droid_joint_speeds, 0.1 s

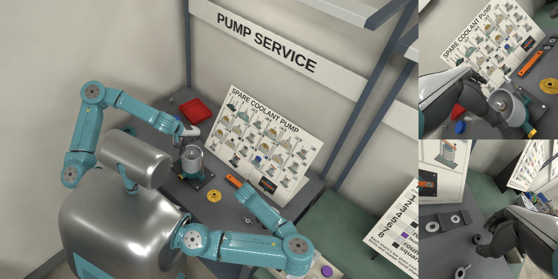R joints 130 76 -129 139 -120 105 -43, 388 -399 43, 0 0 -100, 25 -97 0, 44, tips 15 18 124, 24 76 126, 7 77 125. L joints 134 24 -101 116 80 -64 74, 476 -4 192, 0 -3 -100, -90 43 -1, 69, tips 15 11 123, 15 -102 125, 6 -44 74. Torso joints 201. Base. Camera -255 -453 1240, 58 30 -76, 48 -88 3

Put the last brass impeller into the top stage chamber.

[0.00, -0.01, 0.01, 0.00, 0.01, 0.00, 0.00, 0.54, 0.000, 0.000, 0.000, 0.000, 0.000, 0.000, 0.000, 0.000, 0.000, 0.09, -0.38, 0.23, -0.24, 0.24, -0.12, 0.10, 0.47, 0.000, -0.036, -0.001, 0.000, 0.028, -0.026, 0.000, 0.000, 0.000, -0.002, 0.000, 0.000, 0.00]
